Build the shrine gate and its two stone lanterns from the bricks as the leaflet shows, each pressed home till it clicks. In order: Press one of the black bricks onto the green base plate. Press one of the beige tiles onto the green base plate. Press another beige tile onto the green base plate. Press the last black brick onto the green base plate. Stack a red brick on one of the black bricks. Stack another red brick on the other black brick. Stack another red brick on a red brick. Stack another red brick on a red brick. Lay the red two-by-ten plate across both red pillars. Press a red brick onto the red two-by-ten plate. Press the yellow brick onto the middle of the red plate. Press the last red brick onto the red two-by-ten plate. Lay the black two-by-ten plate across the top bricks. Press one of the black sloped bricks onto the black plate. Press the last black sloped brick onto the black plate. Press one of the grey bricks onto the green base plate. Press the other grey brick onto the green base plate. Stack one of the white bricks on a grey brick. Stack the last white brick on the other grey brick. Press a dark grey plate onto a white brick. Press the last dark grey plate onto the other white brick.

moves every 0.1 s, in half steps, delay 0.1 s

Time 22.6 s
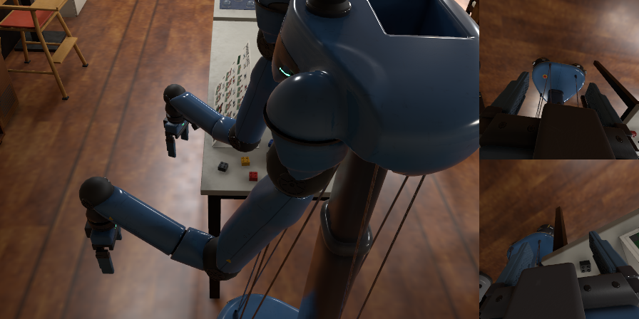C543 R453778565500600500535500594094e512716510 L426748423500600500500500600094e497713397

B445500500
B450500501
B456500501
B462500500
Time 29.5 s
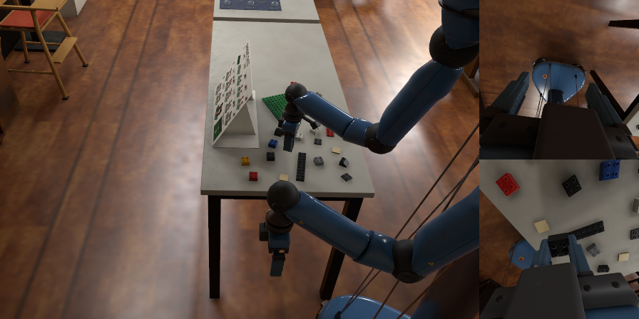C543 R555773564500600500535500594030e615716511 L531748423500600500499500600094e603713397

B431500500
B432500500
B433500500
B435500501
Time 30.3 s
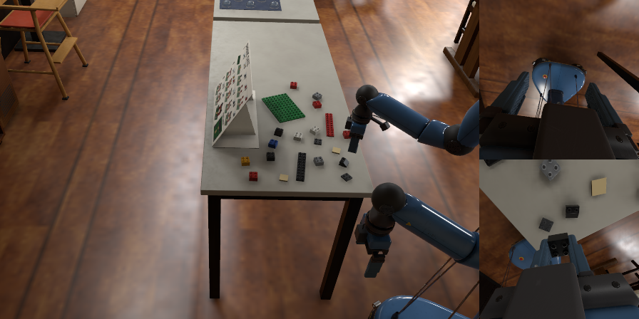C543 R618773564500600500535500594030e680716511 L594748423500600500499500600094e668713398

B457500500
B463500500
B469500501
B476500500
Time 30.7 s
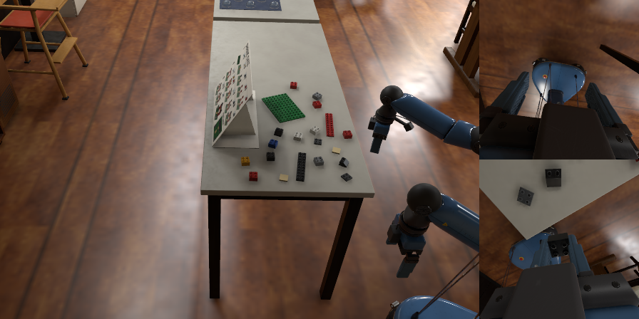C543 R634773564500600500535500594030e694716511 L610748423500600500499500600094e682713398

B483500500
B491500500
hold
B500497500
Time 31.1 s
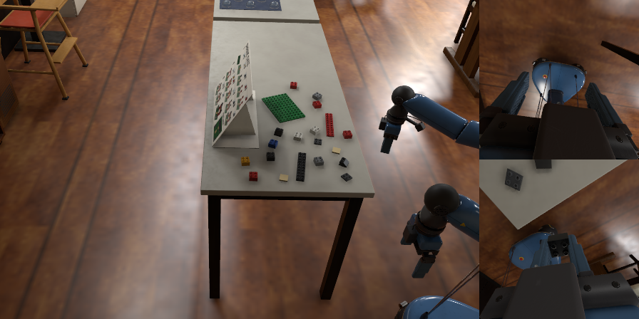C543 R643773564500600500535500594030e702716511 L619748423500600500499500600094e690713398

B500494500
B500490500
B500486500
B499482500
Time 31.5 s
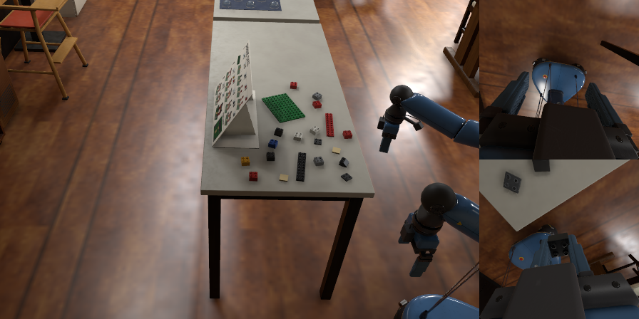C543 R641773566500600501535499594030e702716514 L618748425500600500499500600094e690713400

B499479499
B500476499
B501472500
B500469500
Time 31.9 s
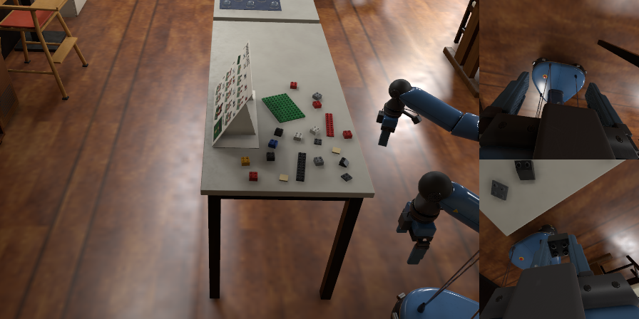C543 R642773576500600500535500594030e702716523 L618748435500600500499500600094e690713410

B500466499
B500463499
B500460499
B500458499
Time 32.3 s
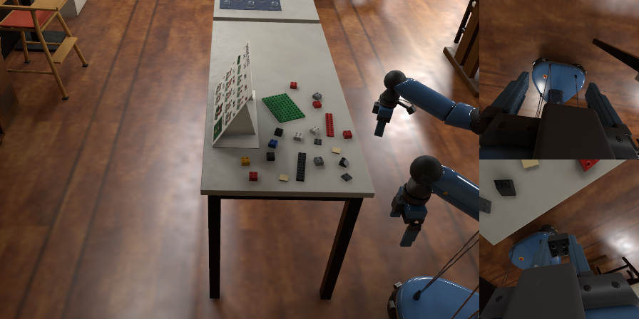C543 R642773593500600501535499594030e702716543 L618748452500600500499500600094e690713430

B500455499
B500452500
B500450500
B500449499
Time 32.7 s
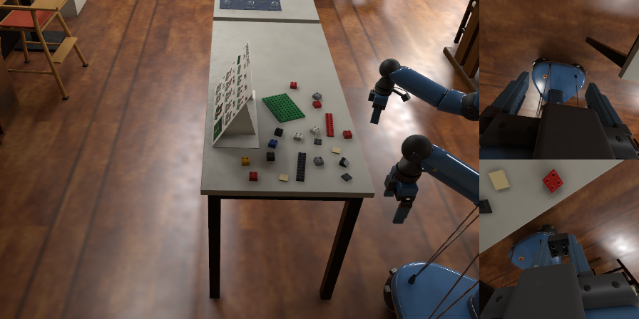C543 R642773614500600501535499594030e702716564 L618748473500600500500500600094e690713451

B500447498
B500446499
B500445499
B500443499
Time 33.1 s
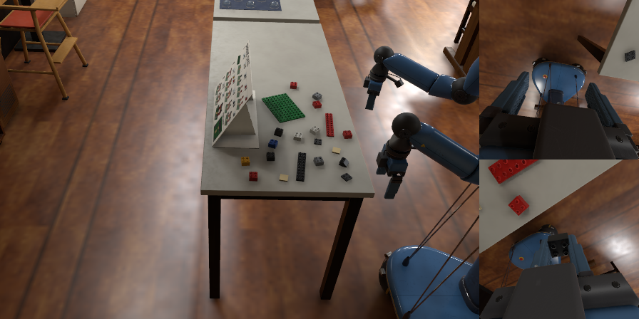C543 R643773639500600500536500593030e702716588 L618748498500600500500500600094e689713475

B500442499
B500442499
B500442499
B500442499
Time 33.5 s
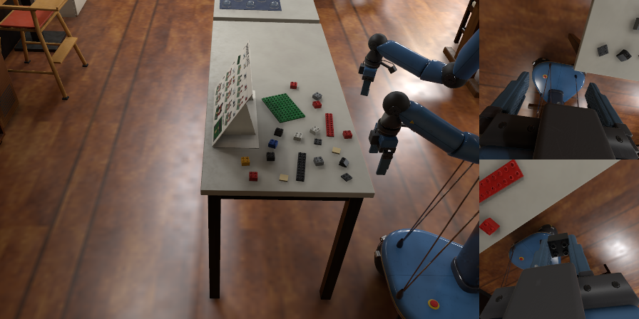C543 R643773665500600500536500593030e703716615 L618748524500600500500500600094e689713502

B500443499
B500443499
B500443499
B500444499
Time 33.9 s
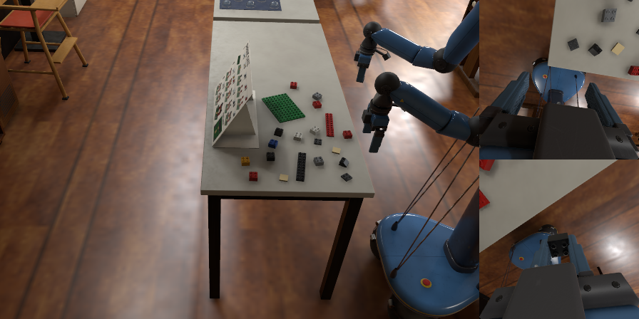C543 R644773691500600500536500593030e703716641 L618748551500600500501500600094e689713528

B500446499
B500448499
B500449499
B500450499
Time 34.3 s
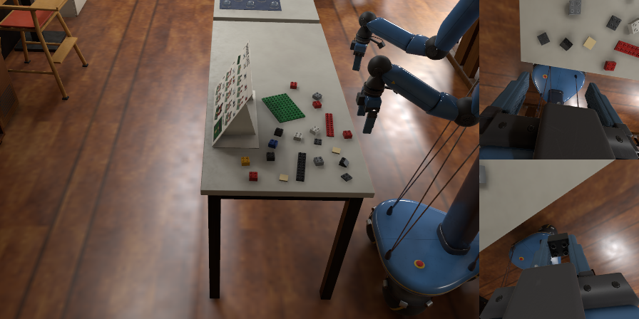C543 R644773713500600500536500593030e703716659 L618748573500600500501500600094e689713546

B500453499
B500456499
B500458499
B500460500
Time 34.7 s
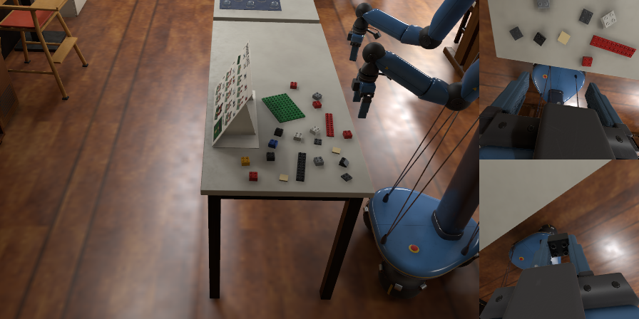C543 R645773737500600500537500593030e704716685 L618748597500600500501500600094e689713572

B500463500
B500467499
B500470499
B500473500
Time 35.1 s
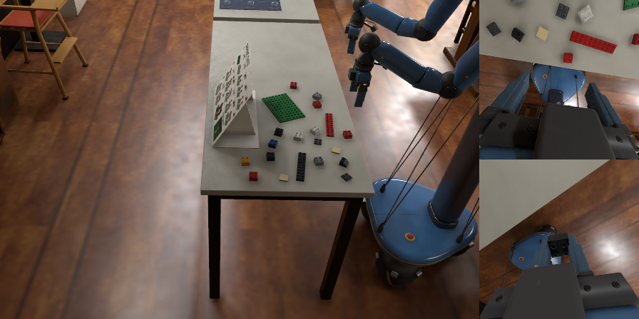C543 R645773753500600500537500593030e704716700 L618748613500600500501500600094e690713587

B500476500
B500480499
B500483499
B500487500
